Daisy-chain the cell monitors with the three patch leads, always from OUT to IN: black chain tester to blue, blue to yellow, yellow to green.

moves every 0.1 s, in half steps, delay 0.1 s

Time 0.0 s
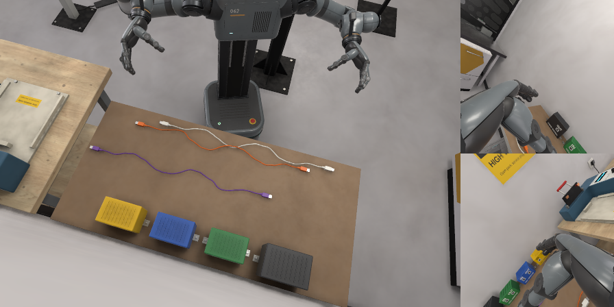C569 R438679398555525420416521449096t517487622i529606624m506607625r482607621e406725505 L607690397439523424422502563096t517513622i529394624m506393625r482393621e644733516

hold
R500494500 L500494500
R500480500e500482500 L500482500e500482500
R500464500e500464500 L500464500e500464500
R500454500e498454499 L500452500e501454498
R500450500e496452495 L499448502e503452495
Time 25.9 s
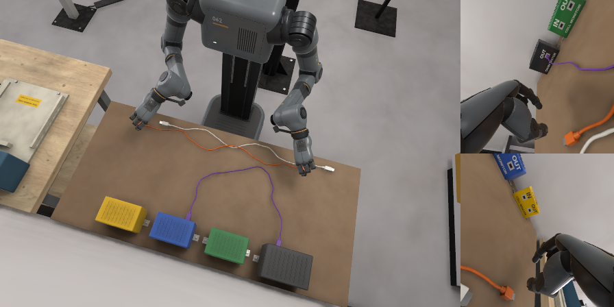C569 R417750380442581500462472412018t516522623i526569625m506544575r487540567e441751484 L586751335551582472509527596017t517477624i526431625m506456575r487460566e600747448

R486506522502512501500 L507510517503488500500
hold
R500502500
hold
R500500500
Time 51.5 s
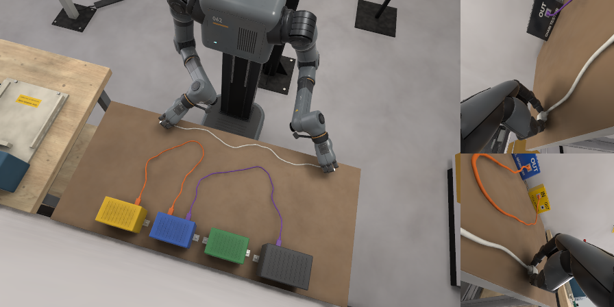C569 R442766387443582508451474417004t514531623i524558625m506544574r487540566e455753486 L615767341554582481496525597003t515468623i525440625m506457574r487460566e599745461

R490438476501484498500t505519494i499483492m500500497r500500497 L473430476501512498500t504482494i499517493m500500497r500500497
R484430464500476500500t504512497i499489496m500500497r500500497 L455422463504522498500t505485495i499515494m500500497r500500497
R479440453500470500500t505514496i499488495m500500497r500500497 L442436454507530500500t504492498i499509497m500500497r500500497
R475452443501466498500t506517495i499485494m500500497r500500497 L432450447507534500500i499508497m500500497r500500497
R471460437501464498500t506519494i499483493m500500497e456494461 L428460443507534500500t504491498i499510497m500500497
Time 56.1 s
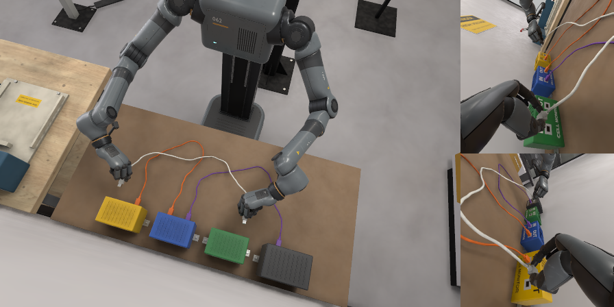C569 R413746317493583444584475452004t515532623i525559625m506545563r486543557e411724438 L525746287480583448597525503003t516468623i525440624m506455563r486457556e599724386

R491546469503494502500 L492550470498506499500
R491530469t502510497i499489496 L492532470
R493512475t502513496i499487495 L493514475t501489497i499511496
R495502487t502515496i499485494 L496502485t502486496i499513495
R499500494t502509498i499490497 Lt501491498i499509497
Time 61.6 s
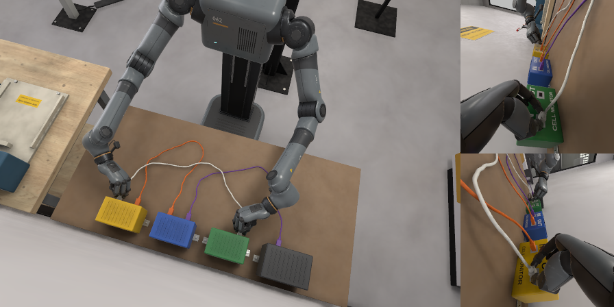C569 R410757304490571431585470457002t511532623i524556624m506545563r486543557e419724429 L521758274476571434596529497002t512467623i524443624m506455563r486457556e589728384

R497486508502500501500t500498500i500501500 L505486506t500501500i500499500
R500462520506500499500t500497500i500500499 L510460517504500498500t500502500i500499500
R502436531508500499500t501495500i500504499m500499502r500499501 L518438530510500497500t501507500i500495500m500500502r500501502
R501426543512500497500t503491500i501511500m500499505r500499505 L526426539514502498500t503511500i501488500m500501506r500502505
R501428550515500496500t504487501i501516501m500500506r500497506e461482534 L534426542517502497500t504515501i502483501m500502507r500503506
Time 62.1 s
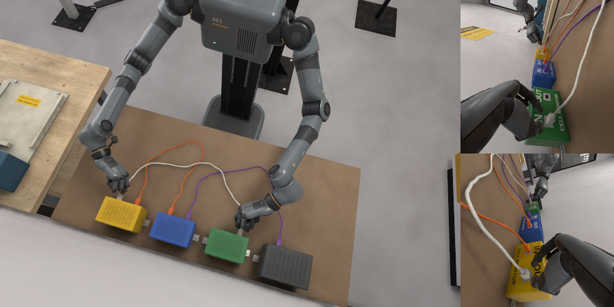C569 R410749308490574433585471456007t511529623i525560624m506545564r486543557e415724433 L523750278477574437596528498007t512471623i525439624m506455564r486457556e594726385

R500430554516500494500t504484501i502518501m500500506r500498507 L537430544518500496500t504517501i502481501m500501507r500502507
R499434556519500494500t503483500i502518500m500500506r500499505 L539432545521500495500t502517500i501483500m500500505r500501505
R498432558519500494500i501513500m500499505 L541432549521502495500t501511500m500499504r500500504
R500436559518500496500t501493500r500500502 L542436548520502497500
R498450550515500496500 L536450538517502497500
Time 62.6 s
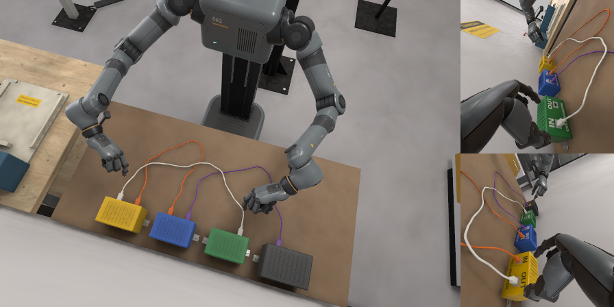C569 R410731323493583445584475451041t517507623i527585625m506544573r487540565e406719442 L534731290480584450597524501042t516493623i527414625m506457573r487460565e606719387

R498464538511500495500 L526466529514500498500
R497482518 L514484515
R499496504503498500500
hold
hold
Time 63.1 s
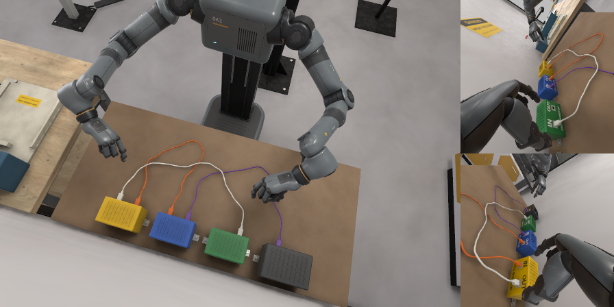C569 R409723331495588452583477449045t517504624i527588625m506544574r487540567e402716446 L540723297481589458597523504045t516495624i527412625m506456575r487460566e611715389

hold
hold
L497498500
hold
hold
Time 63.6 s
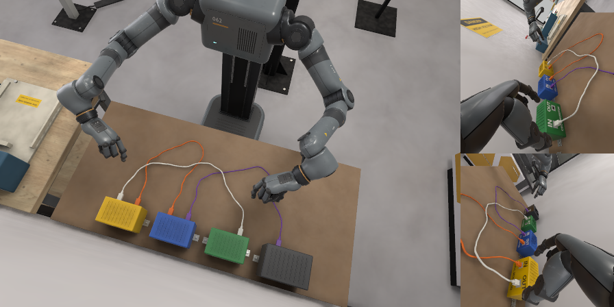C569 R409723331495588452583477450045t517504624i527588625m506544574r487540567e402716445 L540723297481589458597523504045t516495624i527412625m506456575r487460566e611715388

hold
hold
hold
hold
hold
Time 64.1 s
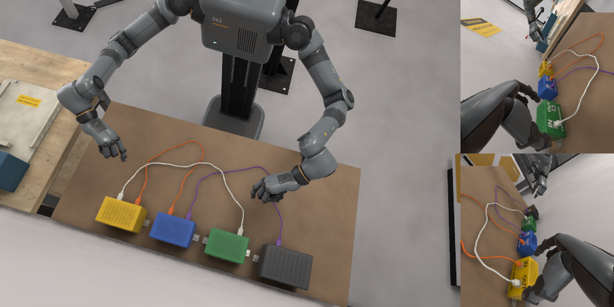C569 R409723331495588452583477450045t517504624i527588625m506544574r487540567e402716445 L539723297481589458597523504045t516495624i527412625m506456575r487460566e611715388

hold
hold
hold
hold
hold
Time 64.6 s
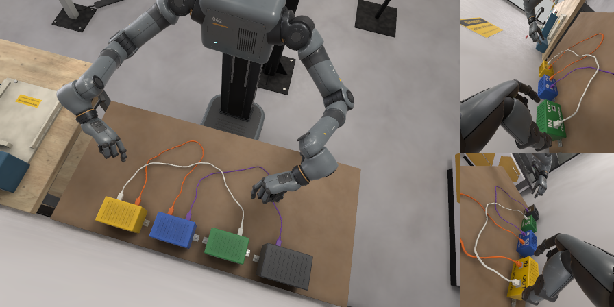C569 R409723331495588452583477450045t517504624i527588625m506544574r487540567e402716445 L539723297481589458597523504045t516495624i527412625m506456575r487460566e611715388

done
